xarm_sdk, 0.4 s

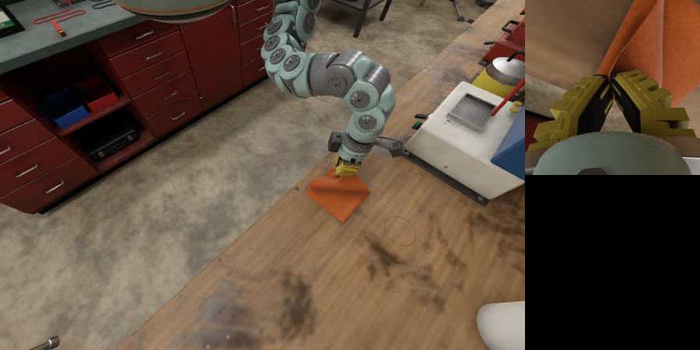R 404 -306 47, -1 0 -100, -13 -99 0, 1. Camera 202 -629 522, -1 52 -85, 100 2 0
arm.set_servo_cartesian([404.5, -306.1, 47.0, 179.9, 0.5, -7.2])
arm.set_gripper_position(5)

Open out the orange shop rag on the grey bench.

arm.set_servo_cartesian([424.5, -281.5, 46.8, 179.7, 0.5, -24.2])
arm.set_gripper_position(0)
